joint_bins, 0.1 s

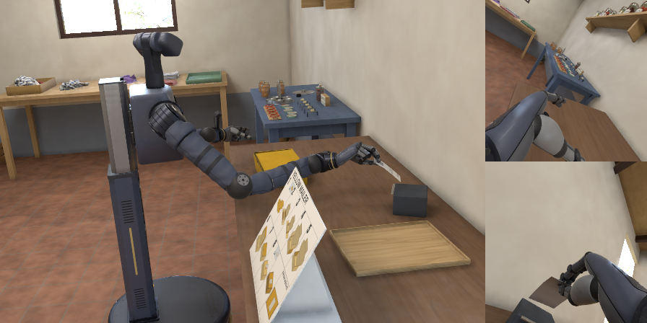R joints 41 29 -36 71 -60 -49 95, 772 -388 950, 79 -46 -41, 35 -21 91, 0, tips 15 41 124, 24 50 125, 7 53 125, -10 43 55, -22 41 51. L joints -11 45 -21 137 -39 -80 154, 471 327 910, 96 -11 -27, -11 -99 -1, 96, tips 15 12 123, 24 -106 124, 6 -106 125, -10 -40 66, -21 -39 59. Torso joints 632. Base. Camera -21 -1927 1517, 19 93 -31, 97 -22 -6

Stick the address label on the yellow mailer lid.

123 128 129 140 131 124 121 0 128 128 128 128 128 128 128 128 128 128 128 128 128 128 128 128 128 128 128 128 128 128 255 128 128 128 128 128 128 128 128 128 128 128 128 128 128 128 128 128 128 128
